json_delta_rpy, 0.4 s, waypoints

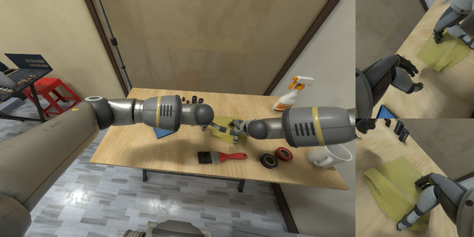R 647 -241 11, 2 0 -100, 100 1 2, 81, tips 14 -21 99, 18 89 104, 4 90 105, -11 88 102, -23 86 87. L 629 -88 67, 0 0 -100, -95 31 0, 25, tips 13 -21 104, 18 -59 105, 3 -58 105, -10 -58 102, -23 -60 92. Camera 278 8 528, 64 6 -76, 10 -99 0

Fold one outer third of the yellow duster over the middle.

{"right": {"position": {"x": -4.9, "y": -0.1, "z": -4.2}, "rotation": {"roll": 0.0, "pitch": 0.1, "yaw": 0.0}, "grip": 0.98, "thumb": {"thumb_x": -1.6, "thumb_y": 9.9, "thumb_z": 4.4}, "index": {"index_x": 0.2, "index_y": 0.1, "index_z": 0.0}, "middle": {"middle_x": -0.6, "middle_y": 1.8, "middle_z": 0.9}, "ring": {"ring_x": 0.0, "ring_y": 2.6, "ring_z": -0.1}, "little": {"little_x": 0.0, "little_y": 1.4, "little_z": -0.8}}, "left": {"position": {"x": 0.4, "y": -0.1, "z": -0.4}, "grip": 0.32, "thumb": {"thumb_x": 0.0, "thumb_y": 0.8, "thumb_z": 0.7}, "index": {"index_x": 0.0, "index_y": -0.5, "index_z": 0.0}, "middle": {"middle_x": 0.0, "middle_y": 0.7, "middle_z": 0.0}, "ring": {"ring_x": 0.0, "ring_y": 0.1, "ring_z": 0.0}, "little": {"little_x": -0.5, "little_y": 0.2, "little_z": 0.7}}}
